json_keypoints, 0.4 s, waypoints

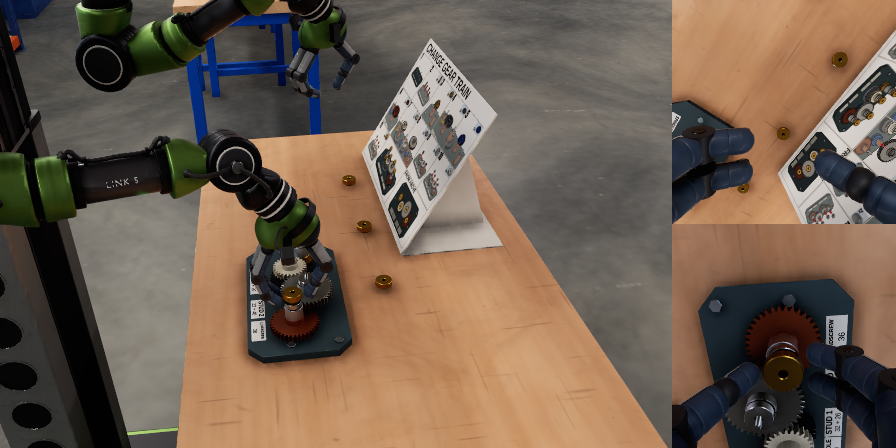R 331 -161 86, 0 0 -100, -100 -5 0, 33, tips 0 -26 145, 12 24 146, -12 24 146. L 418 202 252, 0 0 -100, 85 52 0, 38, tips 0 28 130, 12 -27 130, -12 -27 131. Base. Camera 327 -951 698, 8 84 -53, 99 -10 -2
{"right": {"points": [331.1, -160.6, 205.5, 357.4, -159.7, 85.5, 304.4, -162.2, 85.6], "thumb": [0.0, -25.9, 145.0], "index": [11.5, 24.2, 146.4], "middle": [-11.5, 24.3, 146.2]}, "left": {"points": [418.0, 202.3, 371.7, 442.7, 217.2, 251.7, 393.5, 187.3, 251.7], "thumb": [0.0, 27.9, 129.7], "index": [11.5, -26.7, 130.4], "middle": [-11.5, -26.9, 130.8]}, "base": [0.0, 0.0, 0.000]}

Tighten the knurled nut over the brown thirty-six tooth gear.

{"right": {"points": [330.8, -160.7, 205.6, 356.3, -159.0, 85.7, 306.3, -162.4, 85.5], "thumb": [0.0, -23.4, 145.0], "index": [11.5, 21.7, 146.4], "middle": [-11.5, 21.8, 146.2]}, "left": {"points": [418.5, 202.3, 371.5, 442.9, 217.1, 251.5, 393.9, 187.3, 251.6], "thumb": [0.0, 27.6, 129.9], "index": [11.5, -26.8, 130.3], "middle": [-11.5, -26.9, 130.6]}, "base": [-0.1, 0.0, 0.000]}
